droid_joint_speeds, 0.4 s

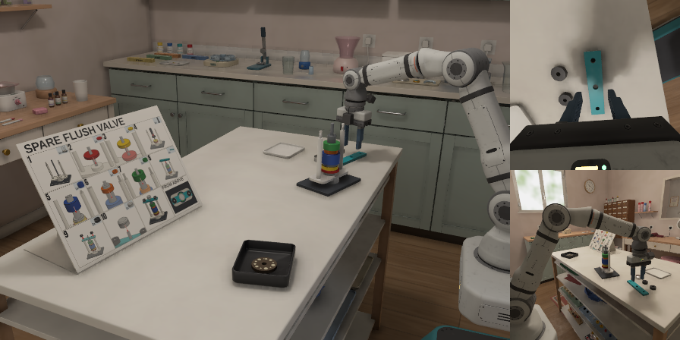R joints 27 24 85 0 71 -94, 557 -258 58, 0 0 -100, -92 39 0, 44. Torso joints 245. Base. Camera 261 1426 597, 34 -87 -35, -93 -36 0

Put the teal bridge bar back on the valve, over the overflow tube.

[0.00, 0.03, 0.09, 0.00, -0.13, 0.00, 0.60, 0.000, 0.000, 0.000, 0.000]
